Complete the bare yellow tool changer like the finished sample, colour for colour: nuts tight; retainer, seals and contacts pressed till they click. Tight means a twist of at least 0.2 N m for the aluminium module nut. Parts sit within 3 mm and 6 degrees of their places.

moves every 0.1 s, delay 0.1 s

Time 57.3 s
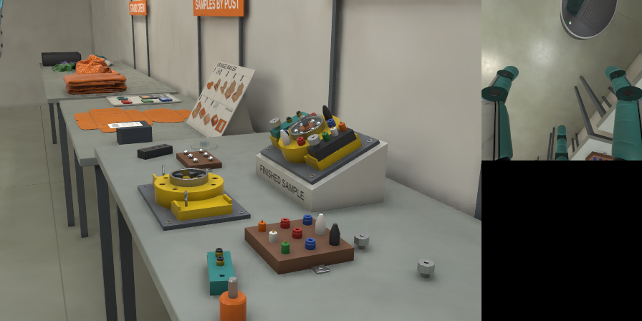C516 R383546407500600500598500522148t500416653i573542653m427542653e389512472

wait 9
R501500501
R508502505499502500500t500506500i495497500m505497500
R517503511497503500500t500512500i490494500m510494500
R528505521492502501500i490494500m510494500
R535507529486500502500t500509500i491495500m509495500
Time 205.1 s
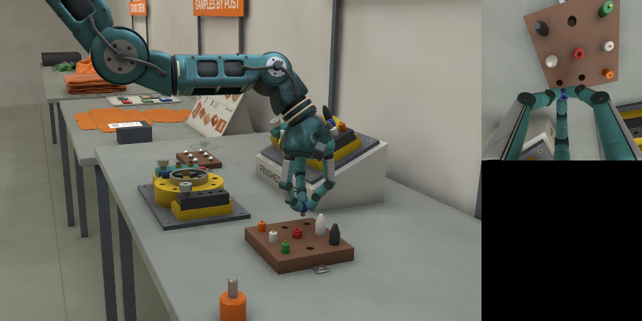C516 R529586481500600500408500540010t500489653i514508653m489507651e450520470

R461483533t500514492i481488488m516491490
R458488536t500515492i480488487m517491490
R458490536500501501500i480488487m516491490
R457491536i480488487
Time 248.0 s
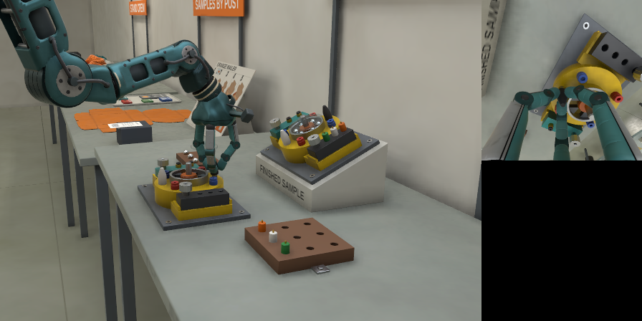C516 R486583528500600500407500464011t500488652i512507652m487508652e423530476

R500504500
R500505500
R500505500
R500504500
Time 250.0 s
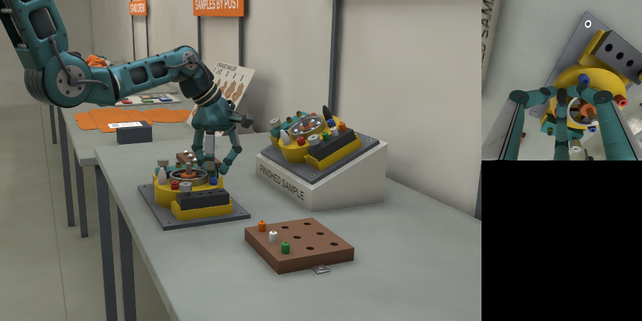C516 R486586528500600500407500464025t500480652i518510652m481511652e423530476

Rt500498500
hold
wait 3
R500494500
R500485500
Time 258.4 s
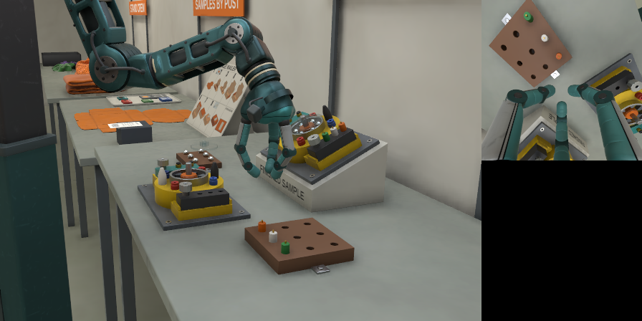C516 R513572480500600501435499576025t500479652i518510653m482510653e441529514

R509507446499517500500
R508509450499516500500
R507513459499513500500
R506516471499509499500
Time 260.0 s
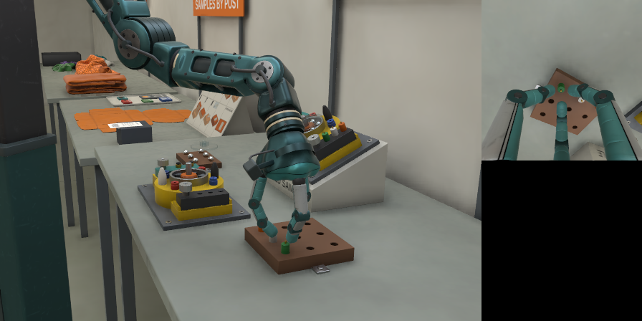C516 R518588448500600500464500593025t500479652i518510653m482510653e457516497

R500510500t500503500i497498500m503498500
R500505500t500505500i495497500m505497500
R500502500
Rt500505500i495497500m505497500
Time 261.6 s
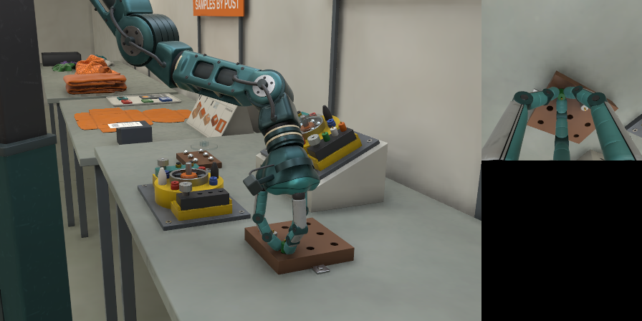C516 R519592448500600500464500593008t500486652i511506653m490506652e458515497

R478474530500508500500t500511494i485491490
R470478540500511500500t500513494i483489489m515491491
R465483545500513500500t500514493i481488488m517490489
R464488546501514501500t500515492i481488487m518490488
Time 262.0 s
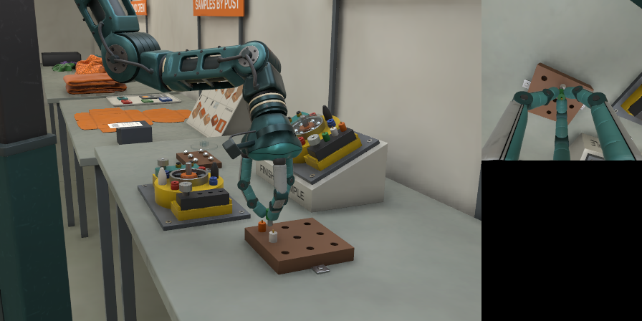C516 R511581459501600499474501597008t500486652i511506653m490506652e447525506

R465490545501514501500i481488487
R465490546501514501500i481488486
R465490546501513501500
R466493545501513501500
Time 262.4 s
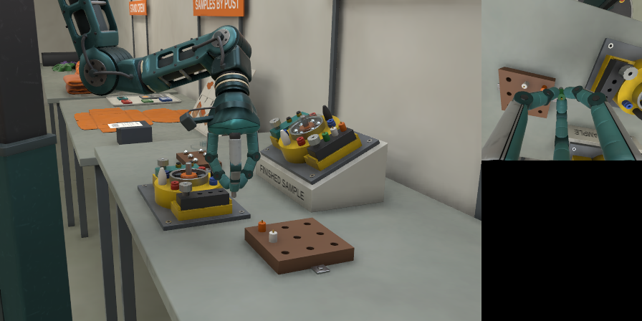C516 R495576479501600499494501600008t500487652i511506653m491505652e432531517

R468497542501513501500i481488487
R474505535501510501500
R482513525501507501500
R491516513
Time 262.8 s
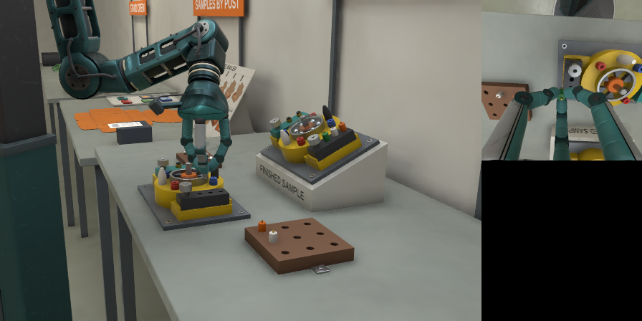C516 R482574496501600499512501599008t500487652i511506652m491505652e421534523

R497515504t500512494i484489490m515491491
R500509500t500510495i487491492m512493493
R500503500i487490492
R500500500500501500500i486490491
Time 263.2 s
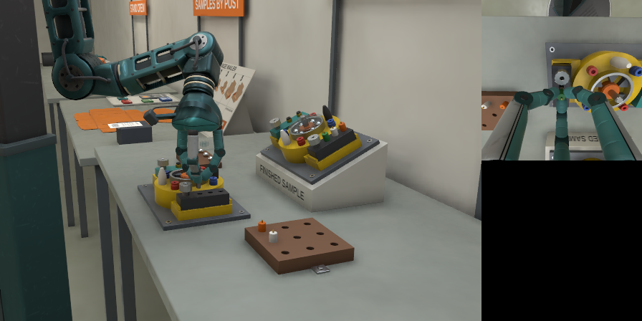C516 R480580500500600500515500599008t500487652i511506653m490506652e418534523

Ri486490491
R500500500i486490491
Ri486490491
Ri486490491
Ri486490491
Ri487490491
R500503500i487490491
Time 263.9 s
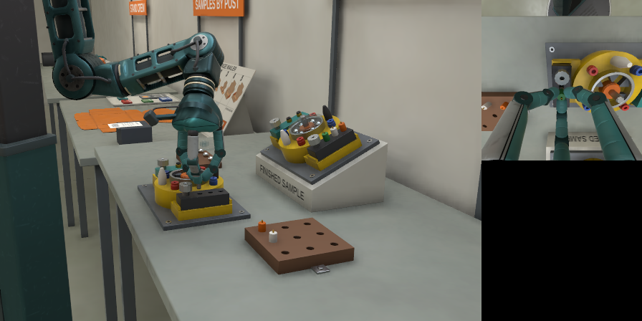C516 R480580500500600500516500599008t500486652i511506653m490506652e418534523

R501505500i487490491
R500505501i487490491
R501504500i487490491
R500504500i487490491
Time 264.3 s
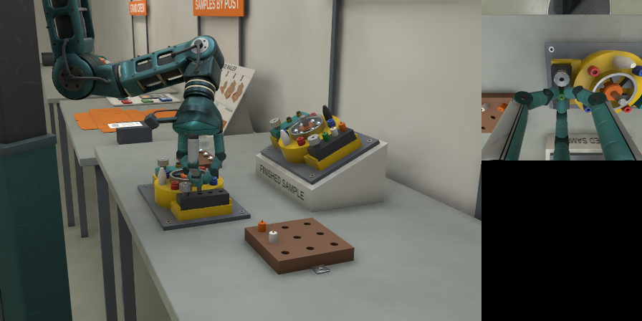C516 R480582500500600500516500599008t500486652i511506652m490506652e418534523

R500504500i487490492
R500505500i487490492
R500505500i487489492
R500505500i487489491
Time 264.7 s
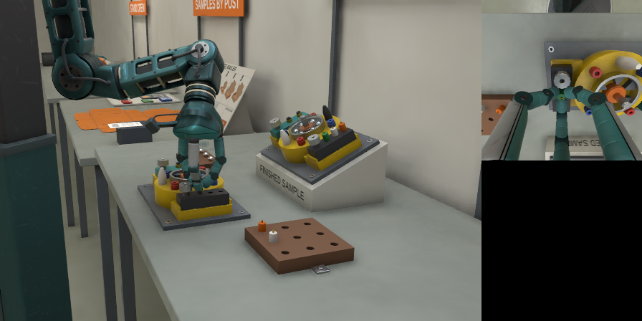C516 R480584500500600500516500599008t500486652i511506652m490506652e418534523

R500505500i487489491
R500505500i487489491
R499505500i487489491
R499504500t501511495i486489491m513492492
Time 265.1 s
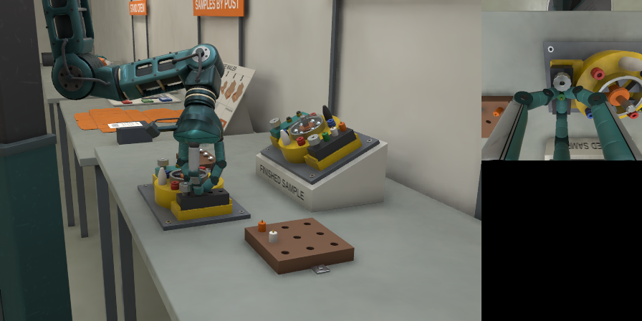C516 R480586500500600500516500599008t500487652i511506652m490506652e417534523

R500500500t501513493i483487489m516491490
Ri484487489
Ri484487489
Ri484487489
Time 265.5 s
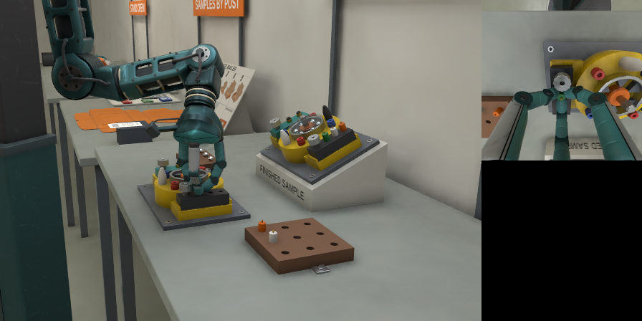C516 R480586500500600500516500599008t500487652i511506652m491505652e417534523

Ri484487489
Ri484487489
R499500500t500508496i490492494m510494494
R499501500t500501499i498499499m502499499
Rt500499500i501500500m499500500
Rt500499500i501501500m499501500
Rt500498500i502501500m498501500
Rt500498500i502501500
Rt500493500i506503500m493504500
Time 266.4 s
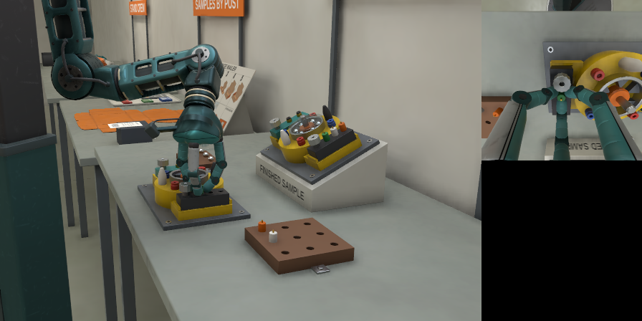C516 R480586500500600500516500599013t500484652i513507653m488507653e417534523

Rt500495500m492505499
Rm494503500
Rm498501500
hold
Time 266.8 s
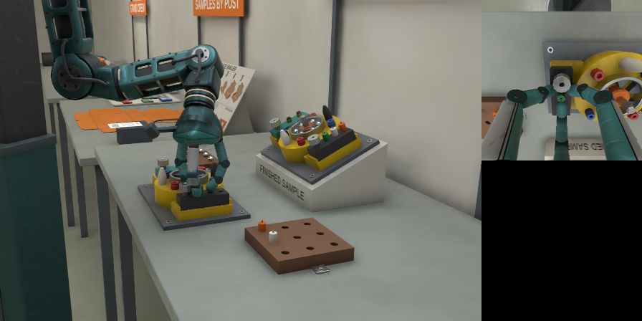C516 R480586500500600500516500599026t500479652i518511653m482511652e417534523

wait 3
R500495500
R500485500
R505477493
R517477479
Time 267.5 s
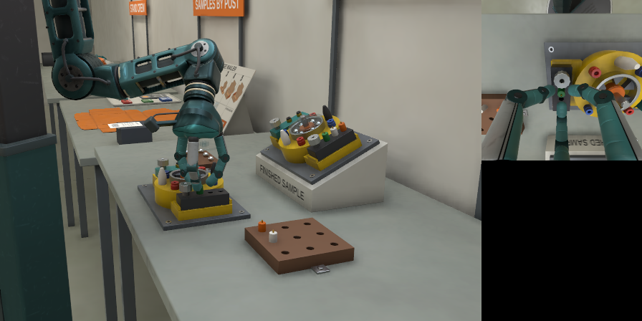C516 R480582499500600500516500599025t500479652i518511653m482511652e417534523

R530484465
R538495457
R541504453
R541508452
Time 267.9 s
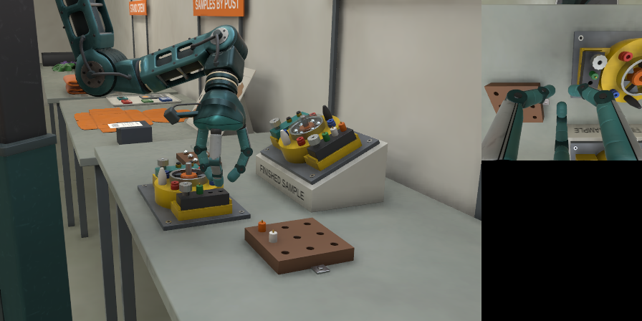C516 R493577484500600501516499599025t500479652i518511653m482511652e431532519

R540510452
R537513455
R532518462
R521525475
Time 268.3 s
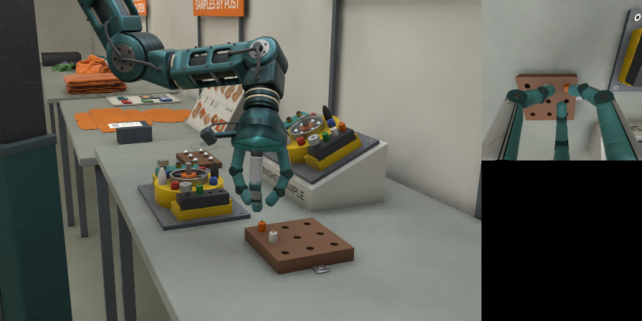C516 R510582464499600501516499599025t500479652i518511653m482511652e450523508

R511527487
R504523497
R501515501t500504500i496498500m504498500
R499507502i495497500
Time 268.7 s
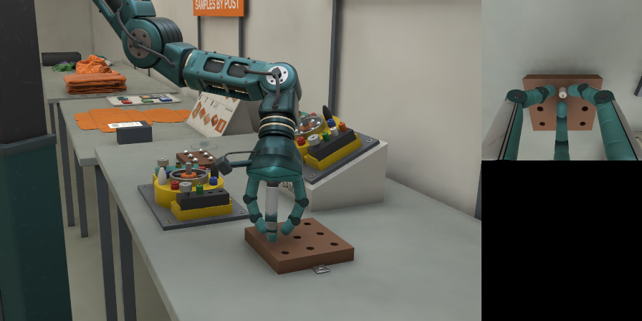C516 R514592458500600500516500599025t500479652i518511653m482511652e459516502

R499502501t500504500m504498500
R500501500t500504500i495497500m504497500
Rt500504500i495497500m504498500
Rt500504500i495497500m504497500
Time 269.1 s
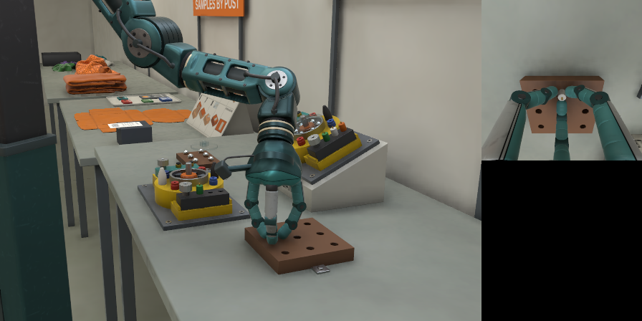C516 R514593459500600500516500599014t500484652i513507653m486508653e459516502

Rt500504500i499499499m505497500
Rt500501500i496498498m502499499
Rt500506497i489494494m509495495
Rt500510494i484491490m514492490
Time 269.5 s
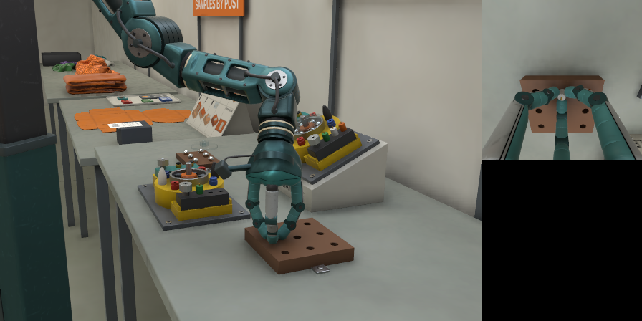C516 R514593459500600500516500599011t500486653i512507653m488507653e459516502

Rm514492491
Ri485491491
Ri486492492
R500496500
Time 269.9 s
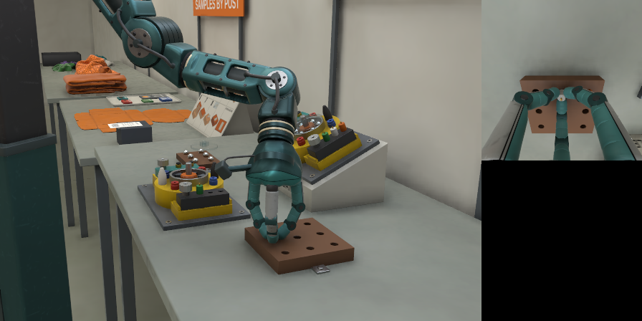C516 R514593459500600500516500599008t500487652i511506652m489506652e459516502

R499487501
R495478506
R487473519
R477474533t500510495i484491491m515491491
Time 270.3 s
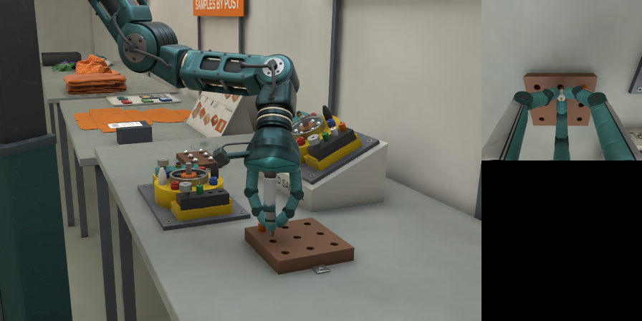C516 R513586460500600500516500599008t500487652i511506652m489506652e457518504

R470478543t500512494i482490489m517490489
R467482548t500513493i481489488m519489488
R467485549
R468488549
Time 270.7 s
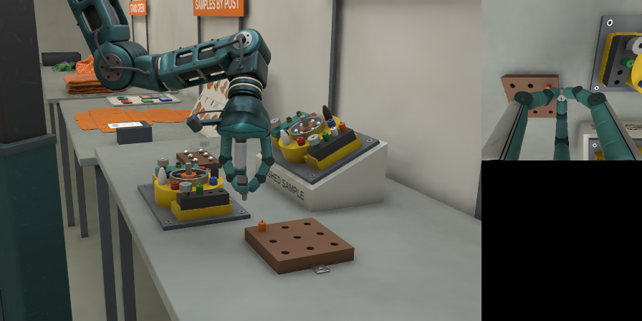C516 R500577479501600499516501599008t500487652i510506652m489506652e442528514

R468492546
R471498541
R477507532
R484513522
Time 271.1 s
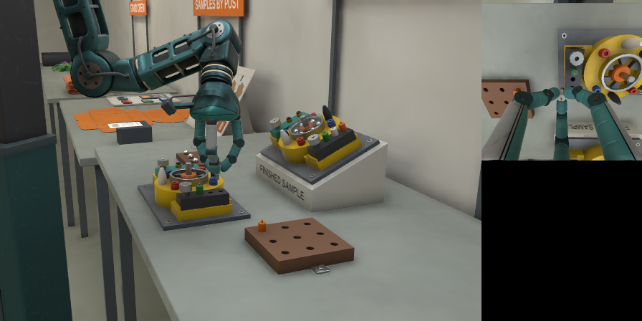C516 R488574498501600499516501599008t500487651i510506652m489506652e428533522

R493515510t500512494i483490489m517490489
R499513502t500509495i487492492m513492492
hold
hold
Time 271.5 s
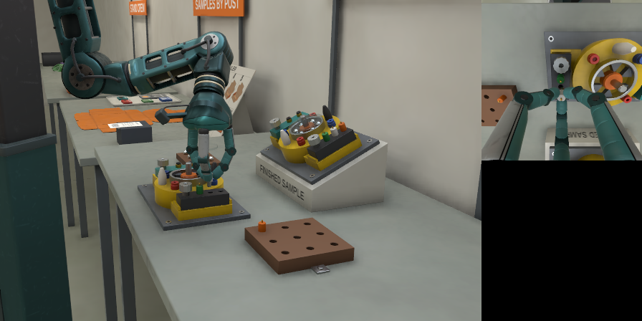C516 R485580502500600500516500599008t500487652i510506652m489506652e422534523

R500500500
hold
hold
hold
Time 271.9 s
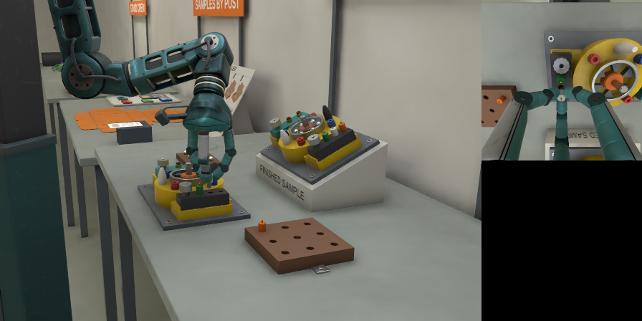C516 R485580502500600500516500599008t500487651i510506652m489506652e422534523

R500501500
R501503500
R501504500
R501504500
R500504500
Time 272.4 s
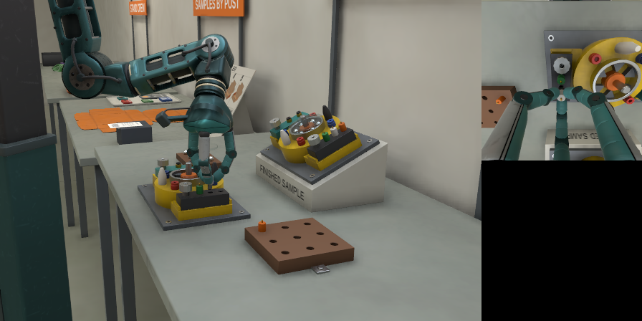C516 R485581502500600500516500599008t500487651i510506652m489506652e423534523

R500504500
R500504500
R500505500
R499505500
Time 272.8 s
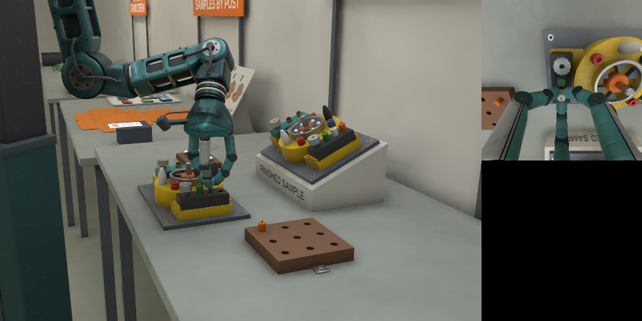C516 R485583502500600500516500599008t500487651i510506652m489506652e422534523

R499505500
R499505500
R500505500
R500505500
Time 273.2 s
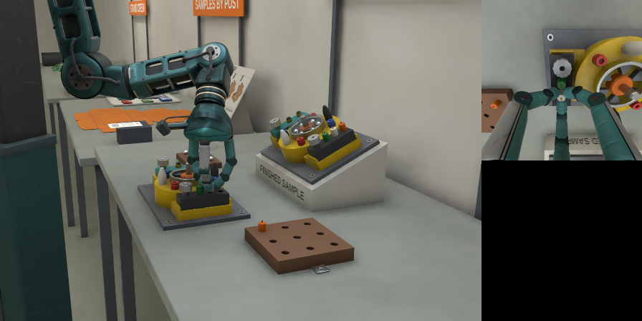C516 R485585501500600500516500599008t500487651i510506652m489506652e422534523

R500499500t500510495i485491491m515491491
Rt500511495i484490490m516490490
Rm516490490
Rm516490490
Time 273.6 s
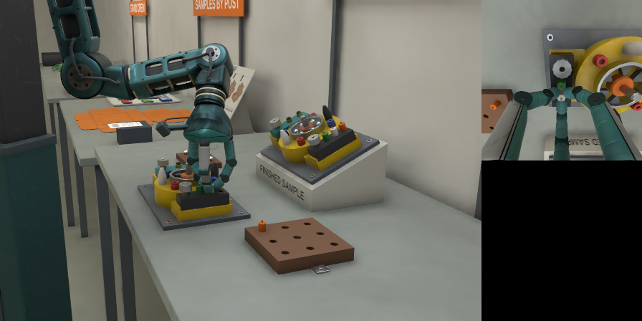C516 R485586501500600500516500599008t500487651i510506652m489506652e422534523

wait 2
R500500500t500508496i489493493m511493493
Rt500502499i497498498m503498498
Rt500499500i501500500m499500500
Rt500498500i501501500m499501500
Rt500498500i501501500m499501500
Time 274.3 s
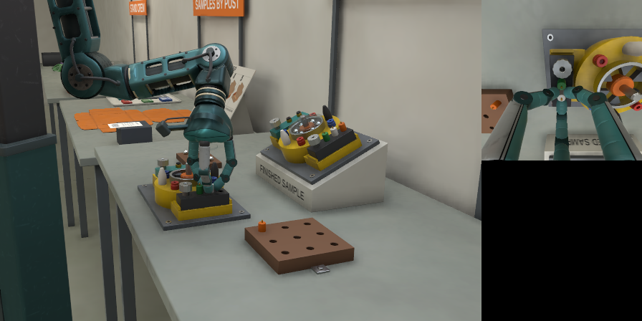C516 R485586501500600500516500599011t500486652i512507653m487507652e422534523

R500499500t500498500i502501500m498501500
R500489500t500494500i506504500m495503500
R503478497
R514478483
R526484467t500498501
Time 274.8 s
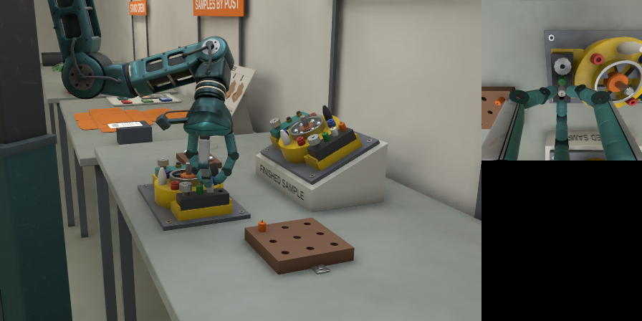C516 R486581501500600500516500599021t500481652i516509653m484509652e423534523

R535495456
R539505452
R537513453
R533518458
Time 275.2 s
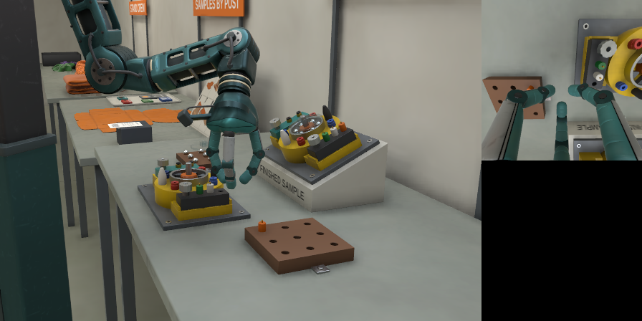C516 R499578484500600501516499599025t500479653i518511653m482510652e439530517

R523524471
R513528484
R505526494
R501518499t500503500i497498500m502499500
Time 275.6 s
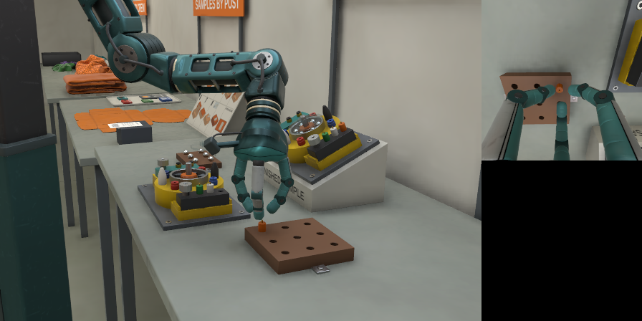C516 R510588470499600501516499599025t500479653i518511653m482510652e451523510

R500510501t500505500i495497500m504498500
R500504501t500505500
Rt500505500i494497499m504498500
Rt500505500i494497499m504498500
